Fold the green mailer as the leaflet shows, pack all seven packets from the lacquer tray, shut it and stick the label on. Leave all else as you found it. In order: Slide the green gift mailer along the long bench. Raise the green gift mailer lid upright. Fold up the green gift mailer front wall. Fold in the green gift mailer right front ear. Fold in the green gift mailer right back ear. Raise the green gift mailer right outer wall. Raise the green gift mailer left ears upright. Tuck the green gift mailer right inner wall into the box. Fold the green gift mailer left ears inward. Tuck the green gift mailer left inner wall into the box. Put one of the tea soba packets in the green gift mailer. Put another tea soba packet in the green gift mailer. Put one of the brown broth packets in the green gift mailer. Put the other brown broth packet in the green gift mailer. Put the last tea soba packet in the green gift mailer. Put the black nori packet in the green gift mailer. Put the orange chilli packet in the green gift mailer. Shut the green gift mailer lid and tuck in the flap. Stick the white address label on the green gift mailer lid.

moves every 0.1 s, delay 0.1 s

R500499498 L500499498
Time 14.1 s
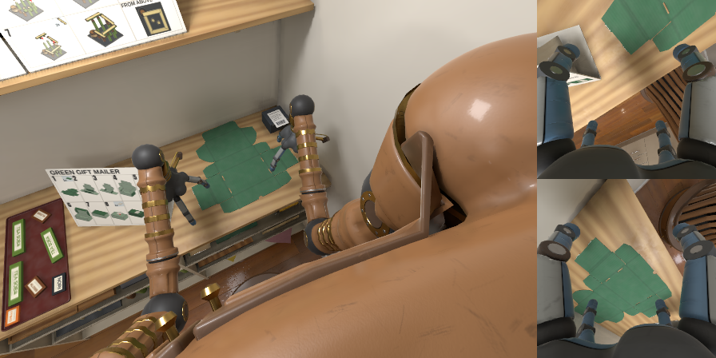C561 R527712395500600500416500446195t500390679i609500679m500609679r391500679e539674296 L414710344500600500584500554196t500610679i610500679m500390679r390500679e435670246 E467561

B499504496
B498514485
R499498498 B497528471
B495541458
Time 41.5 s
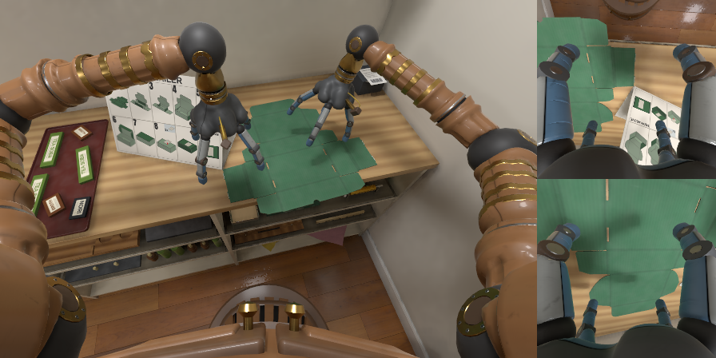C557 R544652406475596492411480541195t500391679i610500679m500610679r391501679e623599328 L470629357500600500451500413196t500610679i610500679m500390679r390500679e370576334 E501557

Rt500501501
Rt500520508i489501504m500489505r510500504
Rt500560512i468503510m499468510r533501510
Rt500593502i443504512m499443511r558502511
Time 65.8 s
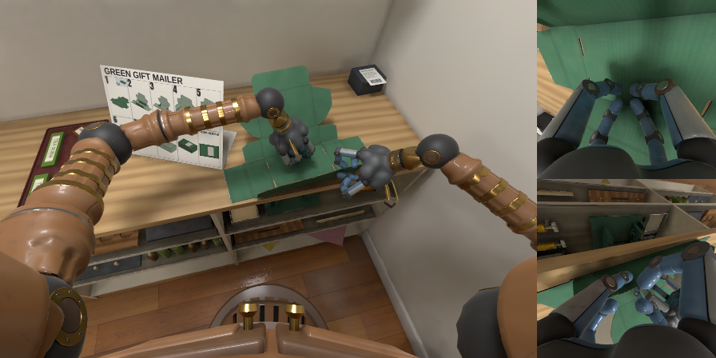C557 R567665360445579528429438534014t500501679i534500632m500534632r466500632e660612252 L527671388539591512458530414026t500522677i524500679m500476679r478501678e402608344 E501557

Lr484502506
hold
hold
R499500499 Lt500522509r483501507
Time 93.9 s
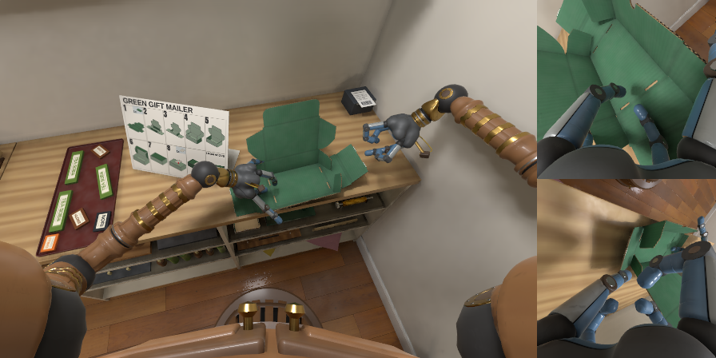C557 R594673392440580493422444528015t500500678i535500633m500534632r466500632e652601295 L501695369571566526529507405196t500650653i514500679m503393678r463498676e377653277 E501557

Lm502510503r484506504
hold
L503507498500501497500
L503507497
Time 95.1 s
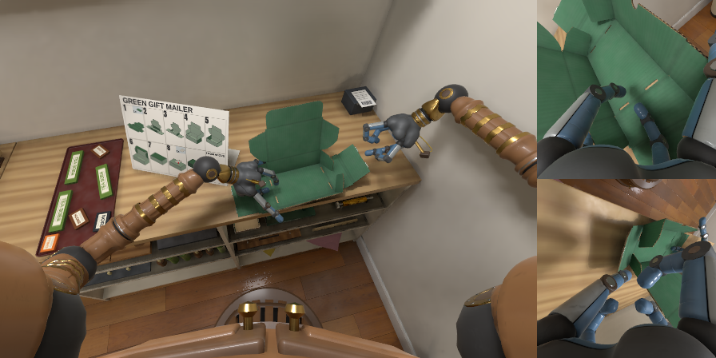C557 R594673391440580493422444528015t500500678i535500633m500534632r466500632e652601294 L502695369572567520527500404196t500650653i514500679m506405681r466500675e377651282 E501557

Lm502510502
Lm502509501
hold
Lt500490509m501507501r485501505
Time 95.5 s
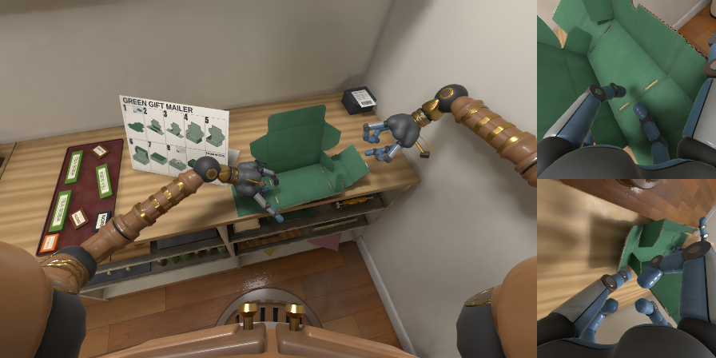C557 R594673392440580493422444528015t500500678i535500633m500534632r466500632e652601294 L502696369572567520528499404196t500650653i514500679m508411682r467499675e377651282 E501557

L503507498t500478517m502509501
Lt500472519m502511501r485502504
Lt500472517m503512501
Lt500469515m503513501r485504505
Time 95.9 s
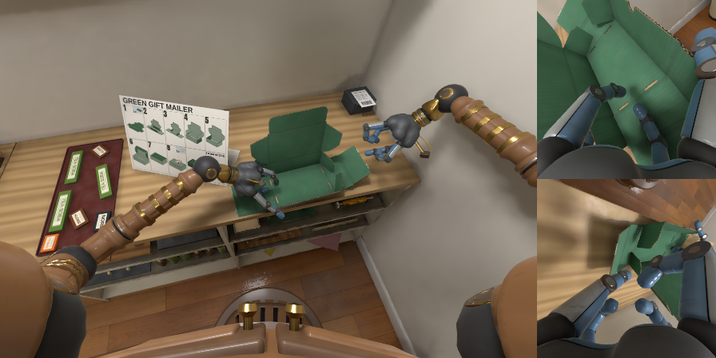C557 R594673391440580493422444528015t500500678i535500633m500534632r466500632e652601294 L502695369572566520527498404190t500624672i514500679m509414682r467500675e377651282 E501557

Lt500468511r485504504
Lt500468508
Lt500476503r485501504
Lt500487499r485500505
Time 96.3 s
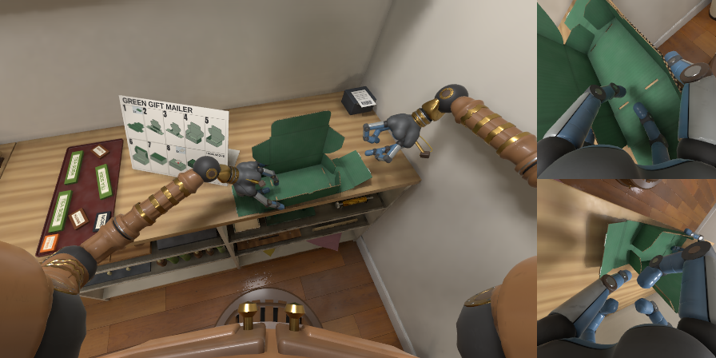C557 R594673391440580493422444528015t500500678i535500633m500534632r466500632e652601294 L503696369572566519527499404151t500590683i514500679m511419683r468500674e377651282 E501557

hold
hold
hold
hold
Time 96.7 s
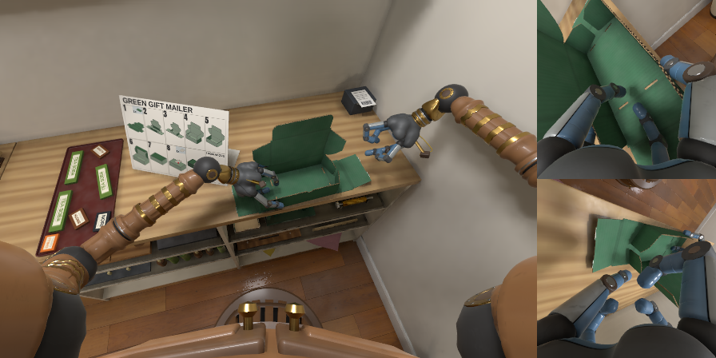C557 R594673391440580493422444528015t500500678i535500633m500534632r466500632e652601294 L503696369572567520528500404149t500588681i514500679m511420683r469499675e377652282 E501557

L498506499
L494507498
L489506497
L485506496
L484505497
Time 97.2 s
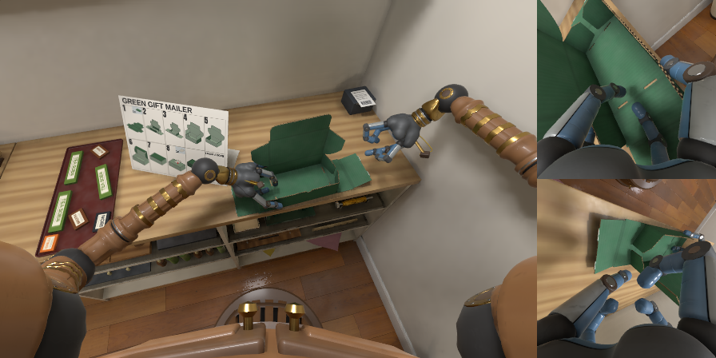C557 R594673391440580493422444528015t500500678i535500633m500534632r466500632e652601294 L501696368573566520527499404149t500588681i514500679m513420683r471499674e375651280 E501557

L486505497
L491505498
hold
L496505499
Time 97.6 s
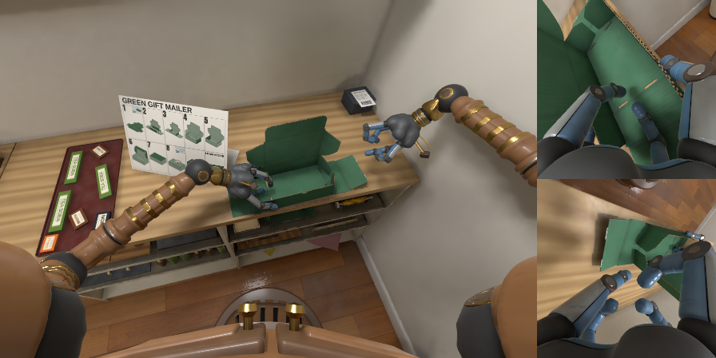C557 R594673391440580493422444528015t500500678i535500633m500534632r466500632e652601294 L497696367573565520527499404149t500588681i514500679m513420683r471499674e373650278 E501557

hold
Lt500507499m500490499r485501505
Lt500519496m500486498r485502505
Lt500523494m500484497r485503505
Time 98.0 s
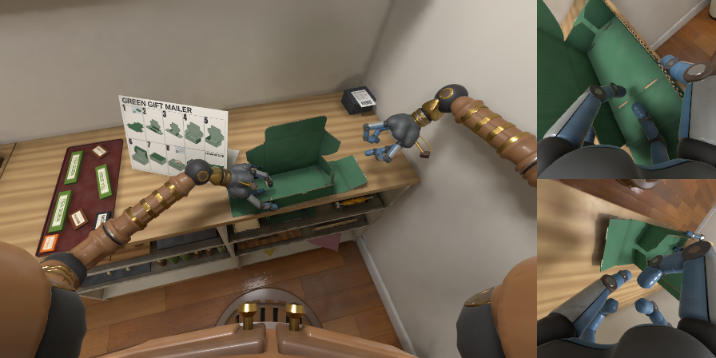C557 R594673391440580493422444528015t500500678i535500633m500534632r466500632e652601294 L497696367574565520527499404157t500592680i514500679m513416683r472499674e373650277 E501557

Lt500521493m500486497r485503505
Lt500514495m500492499
Lt500504500m500500502
hold
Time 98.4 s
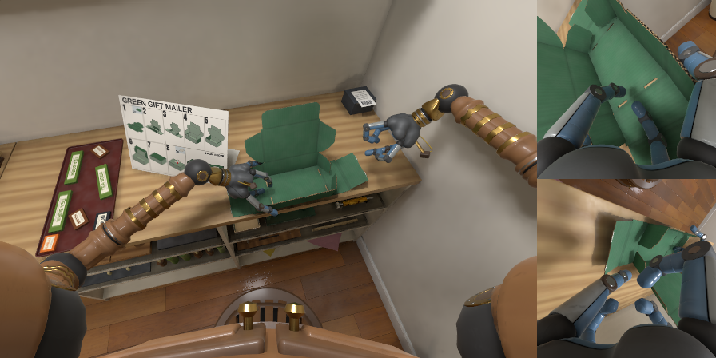C557 R594673391440580493422444528015t500500678i535500633m500534632r466500632e652601294 L497696367574564520527499404196t500618673i514500679m512399680r473501674e373650277 E501557

hold
hold
Lm500510502r485498506
Lm499512502r485497505
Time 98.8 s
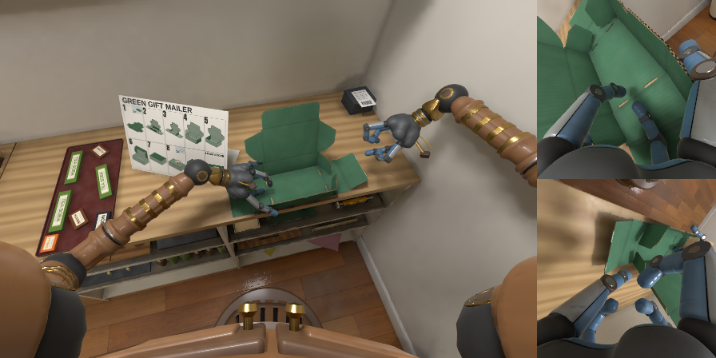C557 R594673391440580493422444528015t500500678i535500633m500534632r466500632e652601294 L496696367574564520527499404196t500617675i514500679m513401682r473501674e373650277 E501557

Lm499513502r485496505
Lt500496502m499511502r485496505
Lt500493503m499507501
Lt500491503m499502501
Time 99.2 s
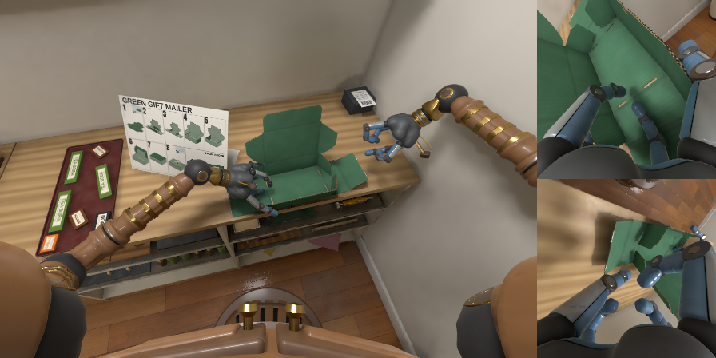C557 R594673391440580493422444528015t500500678i535500633m500534632r466500632e652601294 L496696367574564520527499404183t500615676i514500679m513412683r473500675e373650277 E501557

hold
hold
Lm500492498r487501504
R496498499501500500500 Lm500489497r485502505
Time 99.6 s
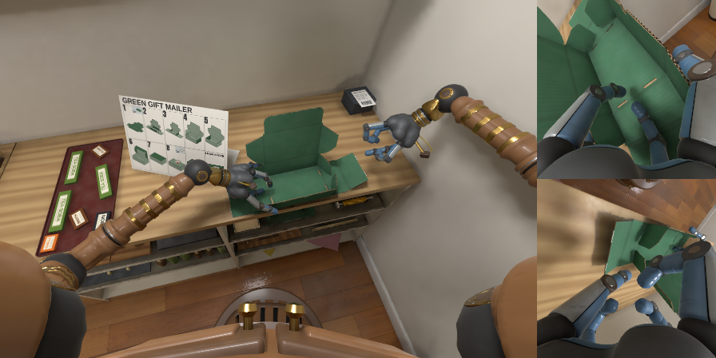C557 R594673391440580493422444528015t500500678i535500633m500534632r466500632e652601294 L496696367574564520527499404177t500608678i514500679m512412684r473499675e373650277 E501557

R476493499509498503500 Lm501487496r485503505
R451488498519496507500e502521479 Lm501490497r485503505
R432483498525494509500e498530475 Lm501498499
R427481499527494510500e492537478 Lm500508502r485501505
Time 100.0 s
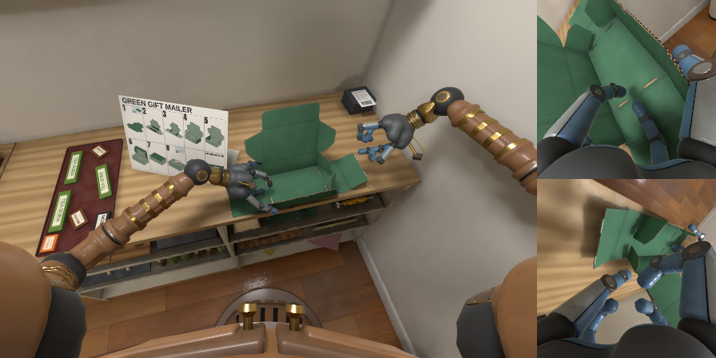C557 R583671391437577502424437517015t500500678i535500633m500534632r466500632e653605289 L496696367574565520527499404190t500608678i514500679m513399680r473501675e373650277 E501557

R442486501521496508500e489532487
R464493504512498505500e490519498
R482500514505499503500e490509511
R492506526e487504523
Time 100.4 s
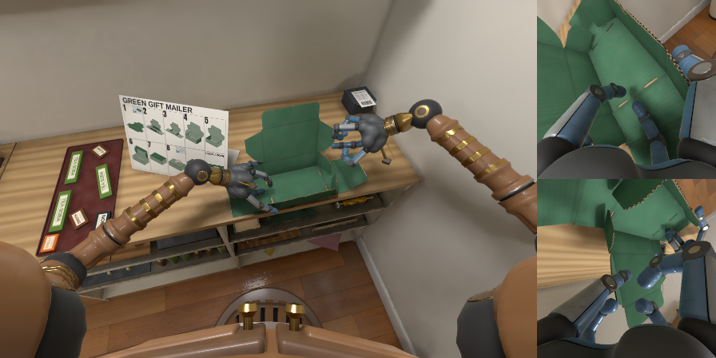C557 R560665393429567519430429492015t500500678i535500633m500534632r466500632e650617284 L497696367574564520527499404185t500608678i514500679m513404681r473501675e373650278 E501557

R498510540e481501534
R503510546e479498538 Lm499504502r488499503
R515504519e493498513 Lm499507503r487498504
R530495484e513498481 Lm498510504r486496505
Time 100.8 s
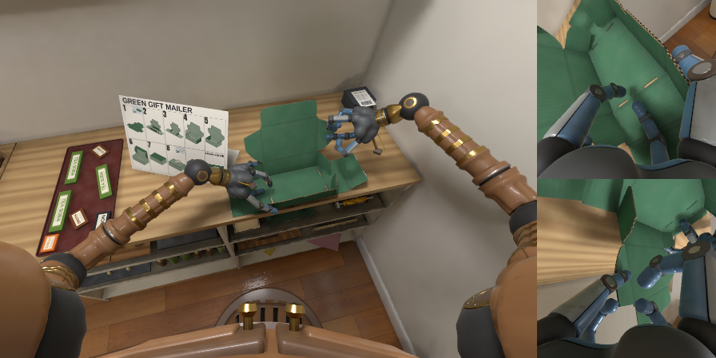C557 R559669410427566518432427491014t500501678i535500633m500534632r466500632e643617297 L496696367574565520527499404185t500608678i514500679m513403681r473502674e373650277 E501557

R547491463496501499500t500499501e523493467 Lm497513503r485494505
R558493459489501498500e522486473 Lt500497501m498512502r485492505
R560498468483500497500e516478490 Lt500493502m499507500r485493505
R555502479480500496500e509475508
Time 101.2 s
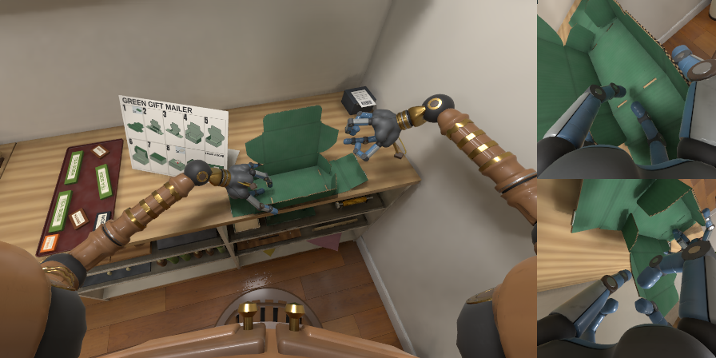C557 R577667398429568515431428497015t500500679i535500633m500534632r466500632e650614286 L496696367574564520527499404176t500607678i514500679m511412684r473498675e373650277 E501557

R534501491486500497500e503482513
R511499497494499499500e500491509
hold
hold
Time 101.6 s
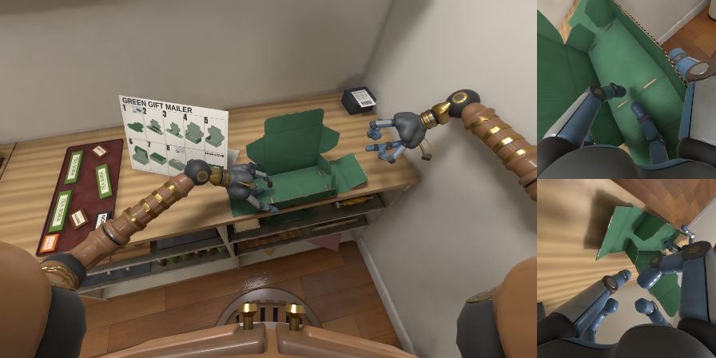C557 R593668392430572502429431511015t500500679i535500633m500534632r466500632e653607287 L496696367574565520527498404169t500602680i514500679m511414684r473498675e373650277 E501557

hold
hold
R474497500507500501500
R448494501513500502500e496519489
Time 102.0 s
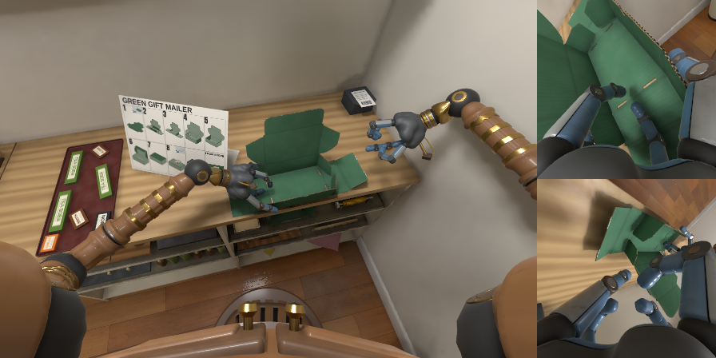C557 R592667392431572502428431510015t500500679i535500633m500534632r466500632e653609286 L496696367574565520527498404169t500602680i514500679m511414684r473498675e373650277 E501557

R433493502517500502500e493522490
R433492504517500503500e491522494
R450495505512500503500
R472498508
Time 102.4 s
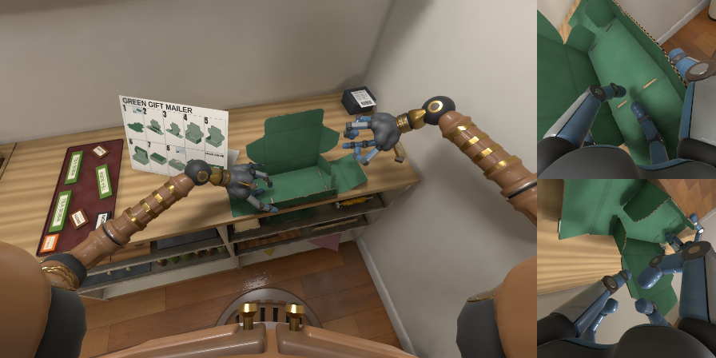C557 R565665394428567517431428493015t500500679i535500633m500534632r466500632e650616284 L497696367574565520527498404169t500601680i514500679m511414684r473498675e373650278 E501557

R489501518502500501500
R497503530
R496508538e483497534
R491512540e480496537
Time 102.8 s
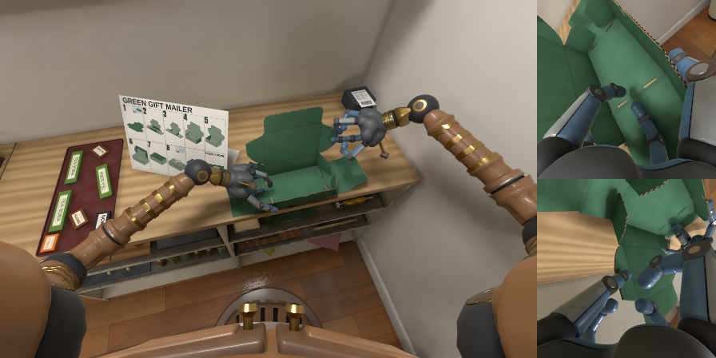C557 R561665402428566519432428491015t500500679i535500633m500534632r466500632e646617291 L496696367574565520527498404170t500601680i514500679m511412683r473498675e373650278 E501557

R489514535t500499500 Lm502495499r488503503
R490514527 Lm504494499r487503503
R494508514 Lm505494499r486504504
R501499497 Lm505499500
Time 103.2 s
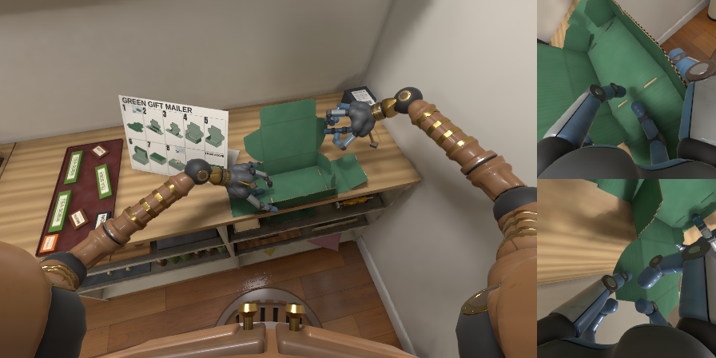C557 R557672418427566518432427491014t500501678i535500633m500534632r466500632e637617305 L496696367573565519527498404180t500602680i514500679m513403682r474501674e373650277 E501557

R517486472e520498474 Lm504506501r485500505
R533478451500501499500e533495454 Lm501511502r485499506
R547482448494501497500e532488458
R553492456487501495500e525479475
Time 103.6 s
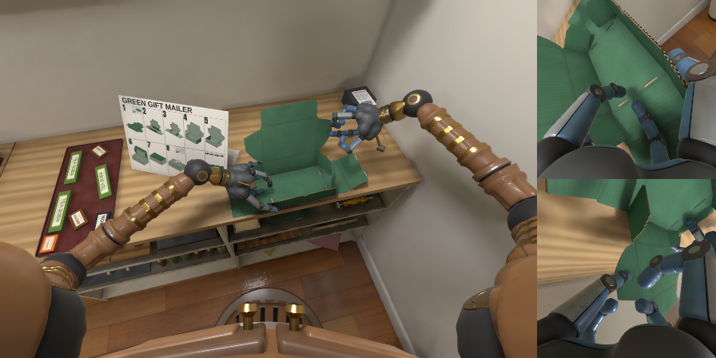C557 R567667405429567520431428493015t500500678i535500633m500534632r466500632e649615289 L496696367574564520527499404175t500601680i514500679m515407682r474500675e373650277 E501557

R552501467481501493500e518471493 Lt500496501m496500500r488500503
R547504475479501492500e511470506 Lt500492502m493499500
R529503485486500494500e505480509 Lt500492502m492498499r487501504
R510500494494499498500 Lm494498499r485501505
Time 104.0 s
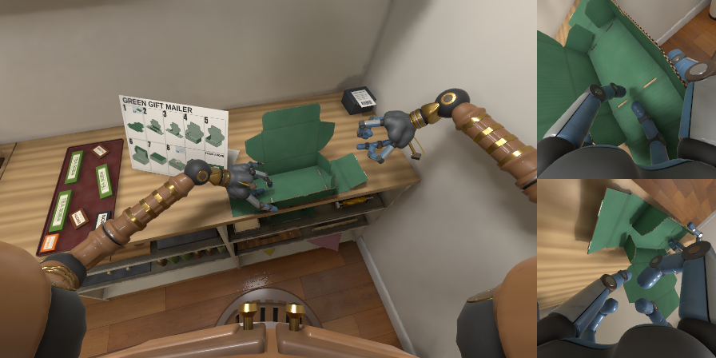C557 R589667391436577504424436512015t500500679i535500633m500534632r466500632e655605286 L496696367574565520527499404170t500597681i514500679m510407683r474500674e373650277 E501557

Lm499499499
Lm505500500
hold
hold
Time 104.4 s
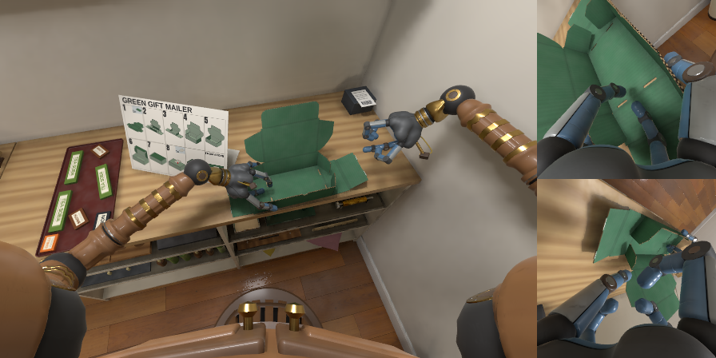C557 R590667390436577501424437513015t500500679i535500633m500534632r466500632e654604287 L496696367574565520527499404170t500595681i514500679m508406682r474500674e373650277 E501557

hold
R499499498
hold
hold
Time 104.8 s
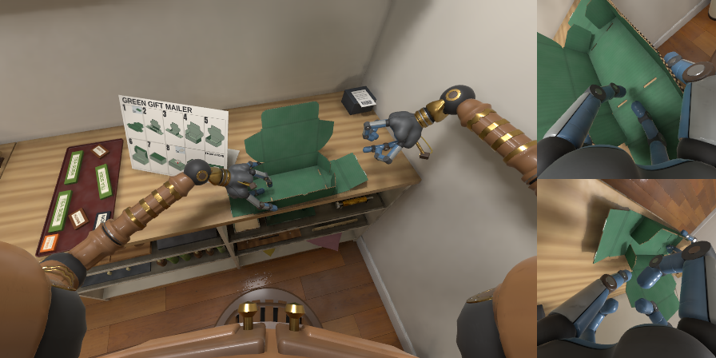C557 R590667390436577501424437513015t500500679i535500633m500534632r466500632e654604287 L496696367574565520527499404170t500595681i514500679m512405682r474500674e373650277 E501557

hold
Lm489494497r486500504
Lr485499505
Lm489494497
Lm489495496
Lm490498497
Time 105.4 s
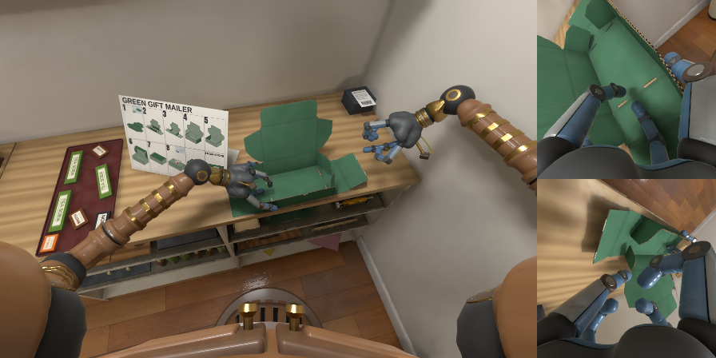C557 R590667390436577501424437513015t500500679i535500633m500534632r466500632e654604287 L496696367574565520527499404175t500594682i514500679m501400679r473500675e373650277 E501557

Lr485500505
hold
hold
hold
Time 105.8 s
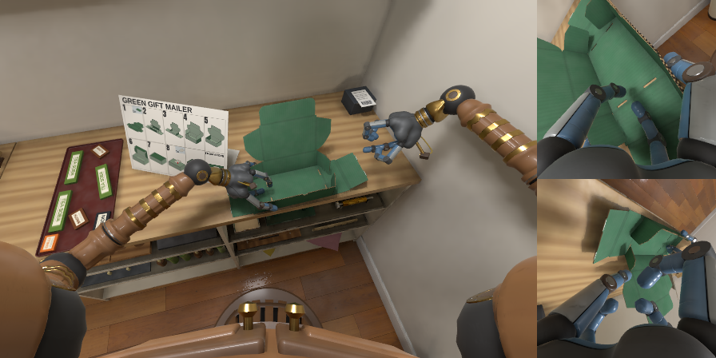C557 R590667390436577501424437513015t500500679i535500633m500534632r466500632e654604287 L496696367574565520527499404177t500594682i514500679m491398676r473500675e373650278 E501557

R514523498498496494500
R527548498498490489500e490499521
R523560504502482491500e481507530
R512559508506476494500e474514535
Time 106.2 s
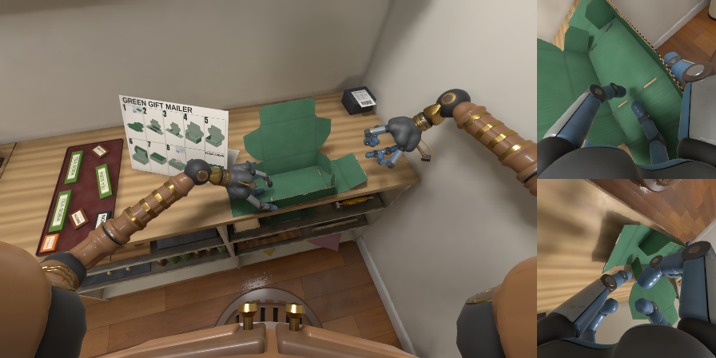C557 R597681390444582494417444505015t500500679i535500633m500534632r466500632e650605295 L496696367574565520527499404177t500594682i514500679m491397676r473500675e373650278 E501557

R501550506506480497500e476517525
R496536501506488498500e484515512
R496519498504495499500e493508504
Re498501502
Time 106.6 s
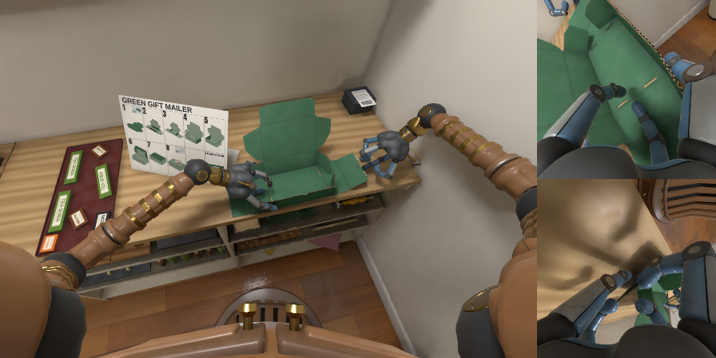C557 R599699391448584487418446481015t500500679i535500633m500534632r466500632e644611300 L496696367574565520527499404177t500594682i514500679m491397676r473500675e373650277 E501557

hold
hold
hold
hold
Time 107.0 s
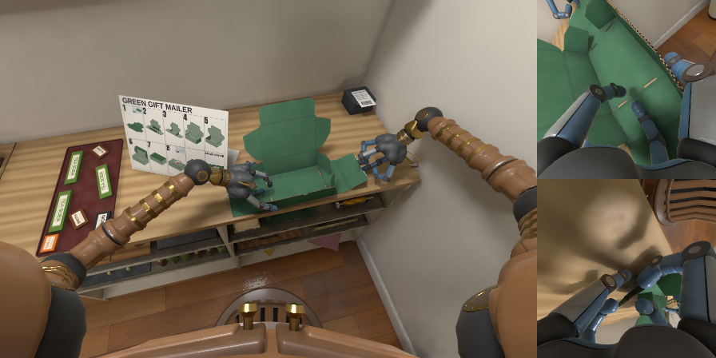C557 R598701391449585487418447479015t500500679i535500633m500534632r466500632e644611300 L496696367574565520527499404177t500594682i514500679m491397676r473500675e373650277 E501557

hold
R499499500
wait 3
Lm510516504r487500504
Lm511516504
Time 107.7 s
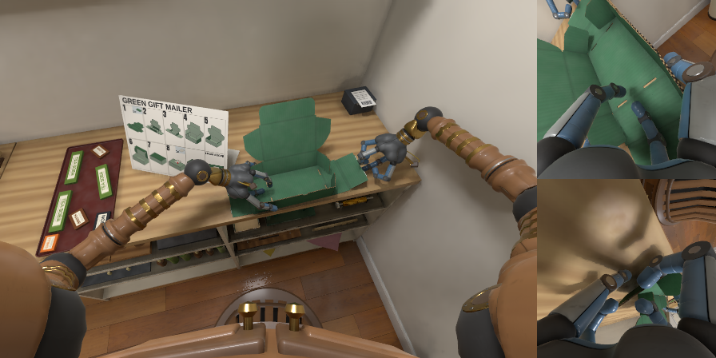C557 R598701392449585487418447480015t500500679i535500633m500534632r466500632e643611301 L496696367574565520527499404175t500594682i514500679m493400677r473500675e373650277 E501557

Lm511516503r486501505
Lm511516501r485501505
Lm511516501
Lm508516501
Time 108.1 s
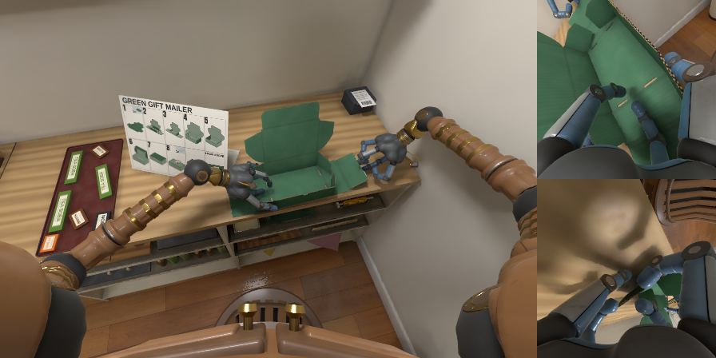C557 R598701392449585487418447480015t500500679i535500633m500534632r466500632e644611301 L496696367574565520528498404159t500594682i514500679m505416680r474500675e373650277 E501557

R499498499 Lm502516500r485499505
hold
hold
Lm491506499r488499503
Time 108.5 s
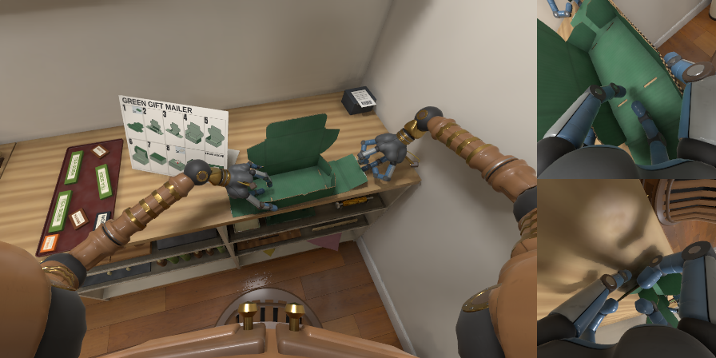C557 R598701392449585487418447480015t500500679i535500633m500534632r466500632e644611300 L496696367574565520528498404154t500594682i514500679m506421680r474501675e373650277 E501557

Lm489506499r487498504
Lm489507499r487497504
Lm490509499r485496505
Lm493512499r485495505
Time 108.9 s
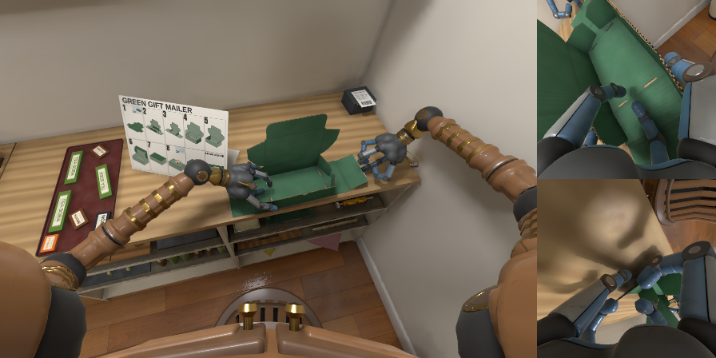C557 R598701392449585487418447480015t500500679i535500633m500534632r466500632e644611300 L496696367574565520527499404154t500594682i514500679m497421679r473501675e373650277 E501557

Lm498514499
hold
hold
hold
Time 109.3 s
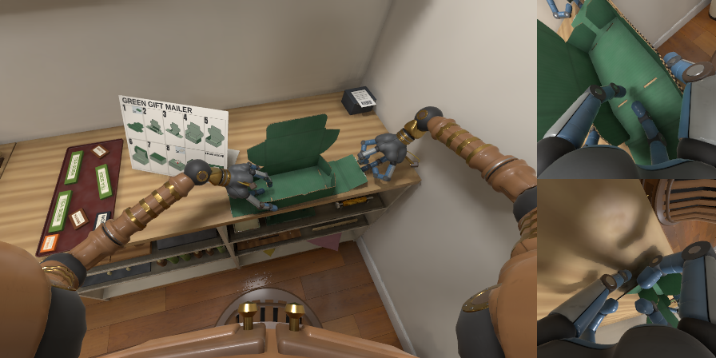C557 R598701392449585487418447480015t500500679i535500633m500534632r466500632e644611301 L496696367574565520527499404152t500594682i514500679m495422679r473500675e373650277 E501557

R496501499500500501500 L499505498
R492502498500500502500
R490502497499500503500 L499506498
R490501497499500504500 L499507498
